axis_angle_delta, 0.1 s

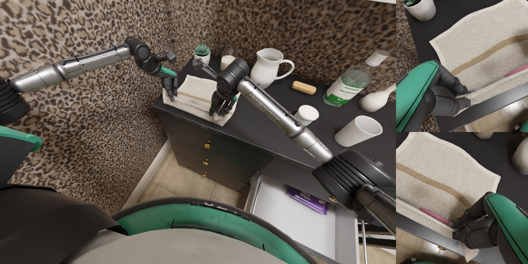R 467 58 898, -25 27 -93, 93 -21 -31, 0, tips 16 37 126, 23 50 126, 5 51 126, -12 47 122, -28 49 109. L 506 232 897, -33 -16 -93, -93 20 30, 0, tips 15 -39 126, 21 -50 126, 5 -50 127, -13 -47 122, -27 -49 109. Base. Head 14 55. Camera 96 17 1351, 50 14 -85, 24 -97 -1

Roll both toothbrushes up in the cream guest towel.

right position: 1.2 -0.3 0.0; rotation: 0.21 0.98 0.01 6.9; thumb: 0.3 3.5 -1.7; index: -0.4 -1.9 -0.9; middle: 0.0 -1.0 -0.5; ring: 0.0 0.0 0.0; little: 0.0 0.1 0.0
left position: 1.1 -0.1 0.0; rotation: 0.25 0.97 0.04 7.5; gripper: 0.0; thumb: 0.4 -3.6 -1.7; index: -0.2 1.9 -0.9; middle: 0.0 1.2 -0.6; ring: 0.0 0.0 0.0; little: 0.0 0.0 0.0
base: 0.0 0.0 0.0
head: -0.1 -0.1
